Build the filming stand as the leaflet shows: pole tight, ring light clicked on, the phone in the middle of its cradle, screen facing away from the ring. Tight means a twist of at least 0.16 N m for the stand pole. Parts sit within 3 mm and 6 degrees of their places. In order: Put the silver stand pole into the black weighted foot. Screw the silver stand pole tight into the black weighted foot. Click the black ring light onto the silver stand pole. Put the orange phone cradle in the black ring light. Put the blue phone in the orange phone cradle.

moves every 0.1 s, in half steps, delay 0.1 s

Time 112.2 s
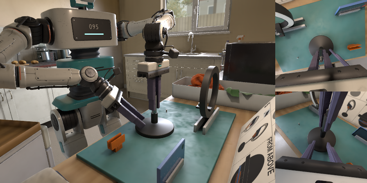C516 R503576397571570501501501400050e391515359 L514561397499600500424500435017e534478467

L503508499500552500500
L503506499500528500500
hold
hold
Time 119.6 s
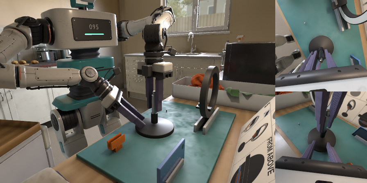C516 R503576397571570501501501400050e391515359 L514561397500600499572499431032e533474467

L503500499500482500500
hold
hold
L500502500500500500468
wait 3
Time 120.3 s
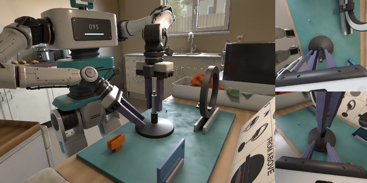C516 R503576397571570501501501400050e391515359 L514562397500600499578499437032e533474467

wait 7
L504502498
hold
hold
L503502499500506500500
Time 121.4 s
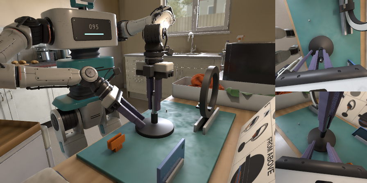C516 R503576397571570501501501400050e391515359 L514562397500600500578500437017e533474467

L503504499500514500500
L501504498500522500500
L501504498500532500500
L501504498500552500500e502506501
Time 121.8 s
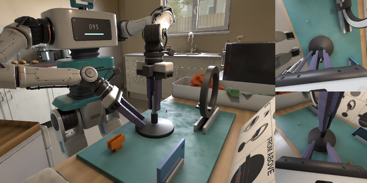C516 R503576397571570501501501400050e391515359 L514562397500600500569500428017e533475467

L501504498500572500500
L501504498500582500500e502506501
L501504498500586500500
L501504498500588500500
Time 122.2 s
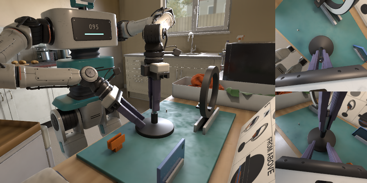C516 R503576397571570501501501400050e391515359 L514562397500600500523500403017e534476467

L501504498500588500500e502506501
L501504498500588500500
L501504498500588500500
L502504501500588500500
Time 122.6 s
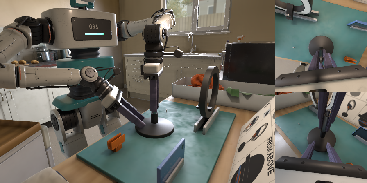C516 R503576397571570501501501400050e392515359 L514562397500600500459500409017e534478467

L502504501500588500500e502504501
L502504501500588500500
L502504501500588500500
L502504501500588500500
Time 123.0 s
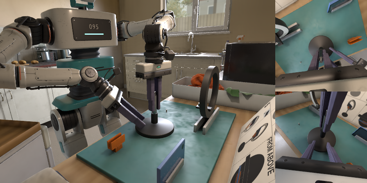C516 R503576397571570501501501400050e391515359 L514562397499600500412500453017e535479468

L502504501500588500500e502506501
L502504501500584500500
L503504502500578500500
L503504502500562500500
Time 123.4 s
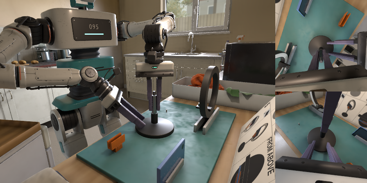C516 R503576397571570501501501400050e391515359 L514562397500600500401500515017e535481468

L503504502500542500500e500496500
L503502502500522500500
hold
hold
